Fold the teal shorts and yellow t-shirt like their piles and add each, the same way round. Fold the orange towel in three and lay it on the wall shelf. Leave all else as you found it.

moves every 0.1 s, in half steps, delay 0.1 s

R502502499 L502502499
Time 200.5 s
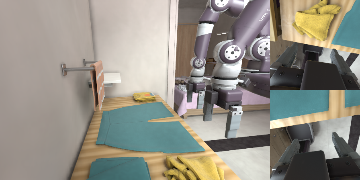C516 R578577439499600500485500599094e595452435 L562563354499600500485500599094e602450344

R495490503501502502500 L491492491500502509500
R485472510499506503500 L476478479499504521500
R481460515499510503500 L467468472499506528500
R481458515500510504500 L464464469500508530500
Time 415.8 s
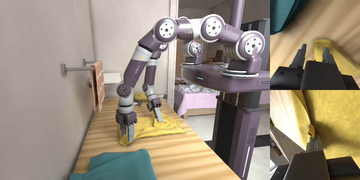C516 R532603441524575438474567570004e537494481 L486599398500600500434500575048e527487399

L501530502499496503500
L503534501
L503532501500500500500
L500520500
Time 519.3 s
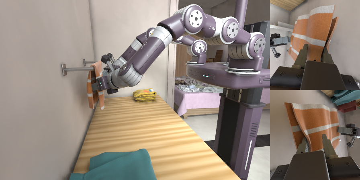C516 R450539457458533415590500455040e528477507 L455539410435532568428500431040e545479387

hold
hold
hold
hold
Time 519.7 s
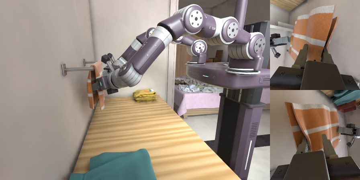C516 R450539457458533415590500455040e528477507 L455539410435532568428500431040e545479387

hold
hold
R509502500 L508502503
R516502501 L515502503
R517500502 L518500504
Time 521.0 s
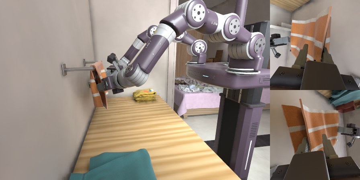C516 R455539458458533415590500455040e530474507 L461539411435532568428500431040e546474387

hold
hold
hold
hold
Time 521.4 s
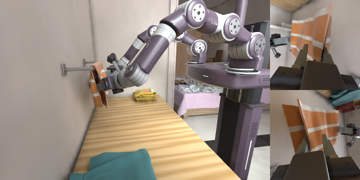C516 R455539458458533415590500455040e530474507 L461539411435532568428500431040e546474387

hold
hold
R503502501500500500460 L506500499
R502502504 L510500497
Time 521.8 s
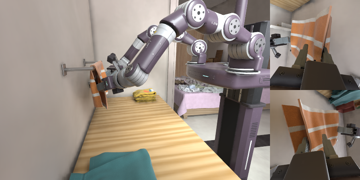C516 R455539458458533415590500455022e530474507 L461539410435532568428500431040e546474387

L511500494
L511500494
R501500502 L512500496499500498500
R502500504 L512502496
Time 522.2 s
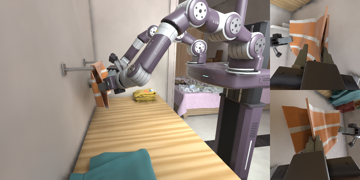C516 R455539458458533415590500455006e530474507 L463539409435533568428500431040e547473387

L512500496
R502502504 L512500496
L513500495
L512502496
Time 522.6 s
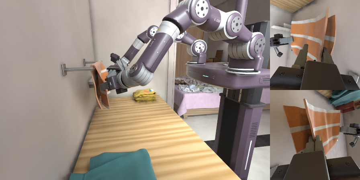C516 R455539459458533415590500455006e530474508 L465539408435533568428500431040e548471386

hold
L504500500
hold
hold
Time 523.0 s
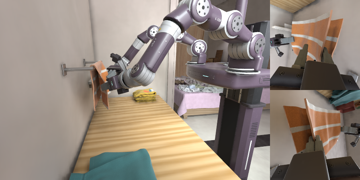C516 R455539459458533415590500455006e530474508 L466539408435533568428500431040e548471386

hold
hold
hold
hold
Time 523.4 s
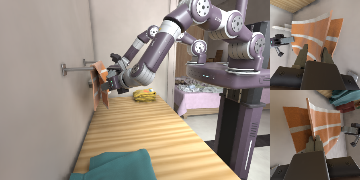C516 R455539459458533415590500455006e530474508 L466539408435533568428500431040e548471386

hold
hold
L500502500500500500460
L497502499
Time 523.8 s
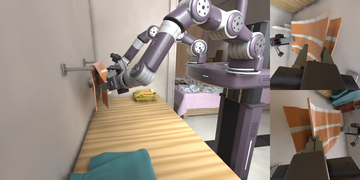C516 R455539459458533415590500455006e530474508 L466539408435533568428500431025e548471386

L496500500
L494500501501502502500
L494502501
L496502500
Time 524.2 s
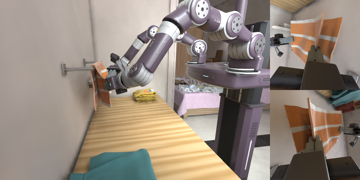C516 R455539459458533415589500455006e530474508 L464539408435532569427500432003e548473385

L496500500
hold
L500502500
hold
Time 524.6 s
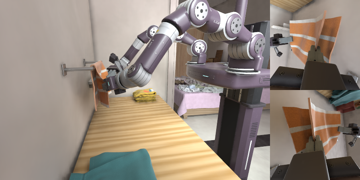C516 R455539459458533415590500455006e530474508 L463539408435532569427500432003e547474385

hold
L503500501
hold
hold
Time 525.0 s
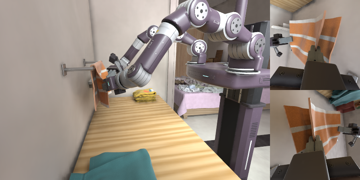C516 R455539459458533415590500455006e530474508 L463539408435532569427500432003e547474386

hold
hold
hold
hold
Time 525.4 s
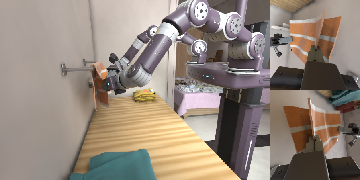C516 R455539459458533415590500455006e530474508 L463539408435532569427500432003e547474386

hold
hold
hold
hold
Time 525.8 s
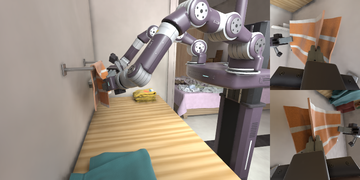C516 R455539459458533415590500455006e530474508 L463539408435532569427500432003e547474386

hold
hold
hold
hold
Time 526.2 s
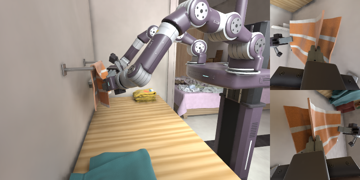C516 R455539459458533415590500455006e530474508 L463539408435532569427500432003e547474386

hold
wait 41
R509500504502500495500 L509498500501500493500
R517498507502500487500 L516498501502500486500
R521496505502500483500 L519496501501500484500
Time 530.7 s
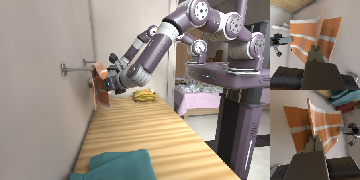C516 R456539460459535416589497455006e531472508 L464539408436534569427503431003e548472386

R521496505502500483500 L519496501502500483500
R519496506502500483500 L519496501502500483500
R519498506502500483500 L519496501502500483500
R520498503502498483500 L519496501501500481500
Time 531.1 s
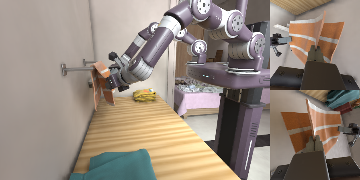C516 R460538461463541417588487455005e532468508 L468538408441541569429513431003e550468386

R520496503502498483500 L519496501501500481500
R523494506503500480500 L522496504503500480500
R526492507502500478500 L525494505505500479500
R525492505504500478500 L527490504504502478500
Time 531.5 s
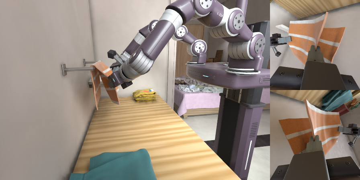C516 R464537462470548417586475454003e534464509 L472537409447548570432525431003e551464387

R525492505504498478500 L526490502503502476500
R527490504503498476500 L526490502503500476500
R526490507503500476500 L527490504504500478500
R526490507502500478500 L527490504504502478500
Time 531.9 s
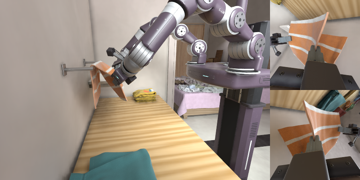C516 R469535463479554419580462454003e536460509 L477535409456554571437538432003e553460387

R528492506502498478500 L527492504502502478500
R527492504503498476500 L527492504502500478500
R525490505503500476500 L527490504504500478500
R526488507504500478500 L526488502503500476500
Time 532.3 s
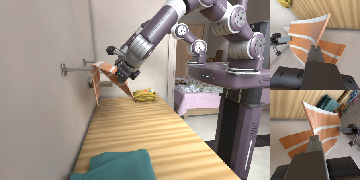C516 R475532465490560420571449452003e537458509 L484532410467559573445551434003e555458388

R528490506502500478500 L527490504504500478500
R530490505501500481500 L530492505503502480500
R531490507502498483500 L532492506503502485500
R534492509502498486500 L533490508502500486500
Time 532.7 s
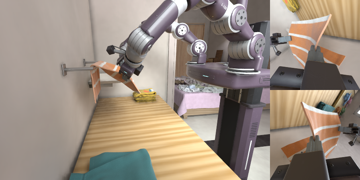C516 R481530466499562422564440451003e538455509 L489530411476562575453560435003e556455388

R534492509502500486500 L534490509502500486500
R533490508502500486500 L535492507502502486500
R533490508502500486500 L535492507503500485500
R533492508502500486500 L532490506504500487500
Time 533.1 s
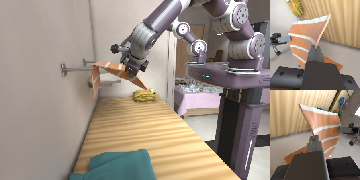C516 R487528468504563422558435450003e541452510 L496528412482563575459565436003e559452389

R535492507502498486500 L535490507502502487500
R535492507502498486500 L535492507502500486500
R533492508502500486500 L533492508502500486500
R534490509502500486500 L532490506502500486500
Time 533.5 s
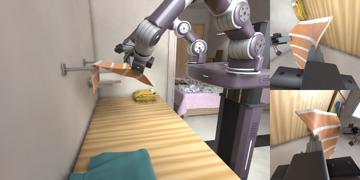C516 R494526469511563423551430450003e543449510 L503526414488563576467570437003e561448390

R534490509502498487500 L533490508502500486500
R533492508502498487500 L535492507502502487500
R533492508502500486500 L535492507502502487500
R533494508501500488500 L533494508502500490500
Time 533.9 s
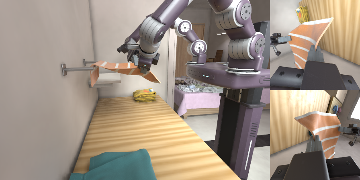C516 R501524471517563424544427448003e546446511 L510524415494563577473574438003e564445391

R534498509501500493500 L534498509501500493500
R535498511 L534500509502500495500
R534498509500498496500 L533498508502500495500
R532500510502498495500 L533500508
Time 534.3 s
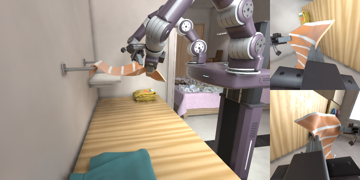C516 R509523473520563425540425448003e550443512 L518523417498563578477576439003e567442392

R532500510502500495500 L532500510500500496500
R532500510500500496500 L534500509
R534500509500500496500 L534500509502502495500
R534500509500500496500 L534498509
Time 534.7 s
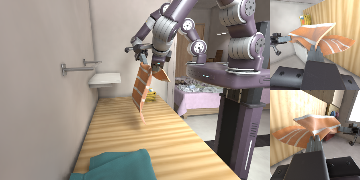C516 R515523475522562425538424448003e553441513 L524523419499562578479576439003e570439393

R532500510 L533500508500500496500
R533500512502498495500 L533500508500500496500
R533500512 L532500510502500495500
R532500510500500496500 L532500510502500495500
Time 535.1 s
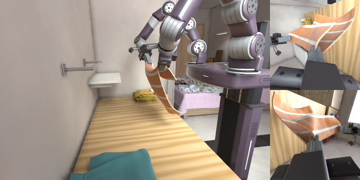C516 R523522478524562426536423447003e556438514 L531522421501562579482577439003e574437394

R531500508500500496500 L532500510
R532502510 L532502510501500497500
R532502513501500497500 L532504510500500496500
R531504511500500496500 L531504511
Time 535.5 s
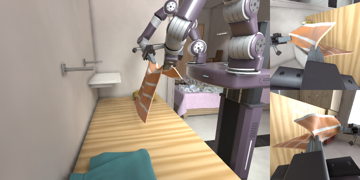C516 R529522480525562425534422447003e560436515 L537522423502562579483578440003e577434395

R531504511 L531504511501502497500
R529504512501500497500 L531504511
R531504511 L531504511501500497500
R531504511501500497500 L531504511500500496500
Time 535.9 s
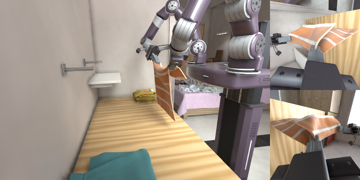C516 R536523483526562426532422447003e563435516 L544522426504561579485578440003e580433396

R532504513500500496500 L531504511
R531504511 L529504512501500497500
R529504512501498497500 L529504512501500497500
R529504512 L531502511501500497500
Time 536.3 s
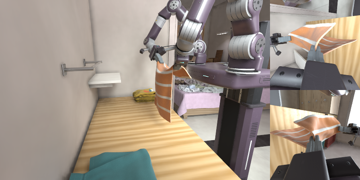C516 R542523485527561426531421447003e566433517 L551523429505561579486579440003e583431398

R528504510501500497500 L529504512501500497500
R519502506 L517504507
R506502503
L502502499
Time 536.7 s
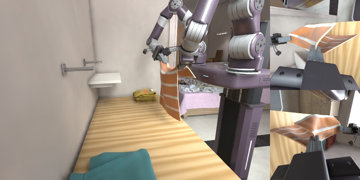C516 R546523487528561426530421446003e567433518 L555523431506561579487579440003e584430398

hold
R502502499
hold
R502504499
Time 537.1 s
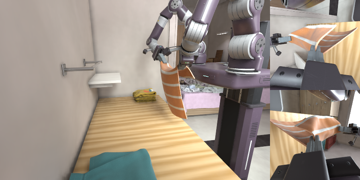C516 R546523487528561426530421446003e567433518 L555523431506561579487579440003e584430398

hold
L500502500
hold
hold
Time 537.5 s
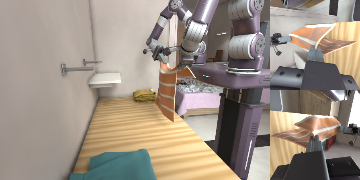C516 R546523487528561426530421446003e567433518 L554523431506561579487579440003e584430398

hold
hold
hold
hold
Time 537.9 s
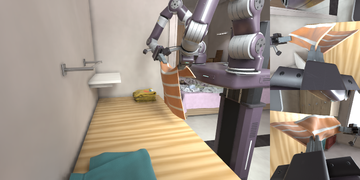C516 R546523487528561426530421446003e567433518 L554523431506561579487579440003e584430398

hold
hold
hold
hold
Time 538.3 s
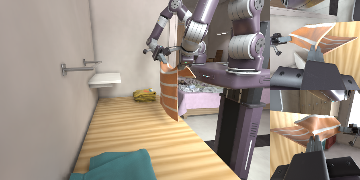C516 R546523487528561426530421446003e567433518 L554523431506561579487579440003e584430398

hold
hold
hold
hold
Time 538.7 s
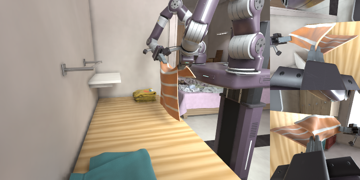C516 R546523487528561426530421446003e567433518 L554523431506561579487579440003e584430398

hold
hold
hold
hold
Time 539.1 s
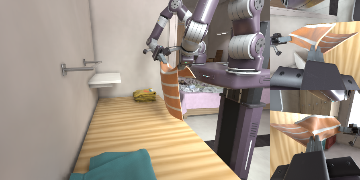C516 R546523487528561426530421446003e567433518 L554523431506561579487579440003e584430398

hold
hold
hold
hold
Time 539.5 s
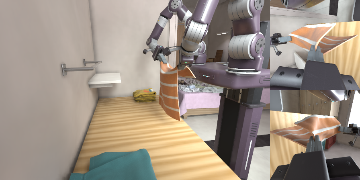C516 R546523487528561426530421446003e567433518 L554523431506561579487579440003e584430398

hold
hold
hold
hold
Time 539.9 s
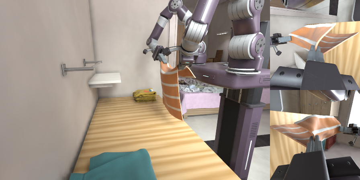C516 R546523487528561426530421446003e567433518 L554523431506561579487579440003e584430398

hold
hold
hold
hold
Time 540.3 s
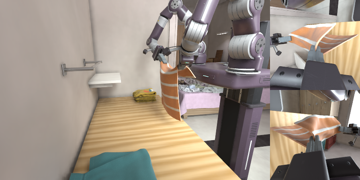C516 R546523487528561426530421446003e567433518 L554523431506561579487579440003e584430398

hold
hold
hold
hold
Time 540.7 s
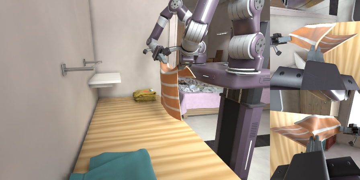C516 R546523487528561426530421446003e567433518 L554523431506561579487579440003e584430398

hold
hold
hold
hold
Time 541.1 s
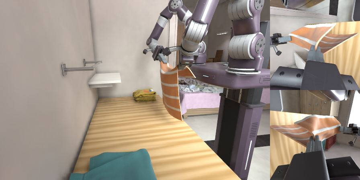C516 R546523487528561426530421446003e567433518 L554523431506561579487579440003e584430398

hold
hold
hold
hold
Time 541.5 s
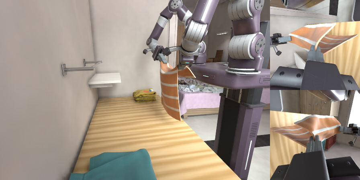C516 R546523487528561426530421446003e567433518 L554523431506561579487579440003e584430398

hold
hold
hold
hold
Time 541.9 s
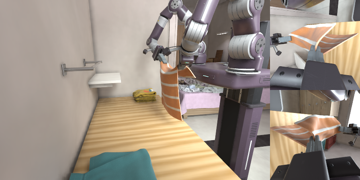C516 R546523487528561426530421446003e567433518 L554523431506561579487579440003e584430398

hold
hold
hold
hold
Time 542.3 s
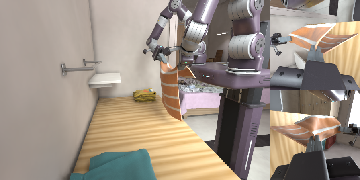C516 R546523487528561426530421446003e567433518 L554523431506561579487579440003e584430398

hold
hold
hold
hold
R512512505 L513512502501500497500
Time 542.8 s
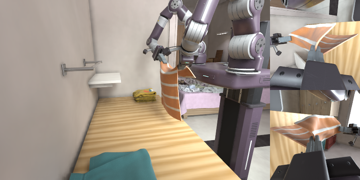C516 R546523487528561426530421446003e567433518 L554523431506561579487579440003e584430398

R521522510501500497500 L523522506
R524524512 L528526510
R525524514501500497500 L528526510499500498500
R527524513 L527526509498500496500
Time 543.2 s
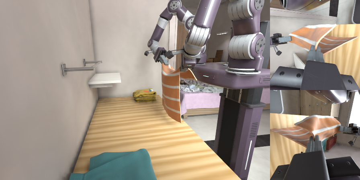C516 R550527489529561426529421446003e566434520 L559527432506560580488580441003e583431398

R524526512501500497500 L523526506
R514530509 L513530504
R502534504 L504534500
R496536500 L497536499
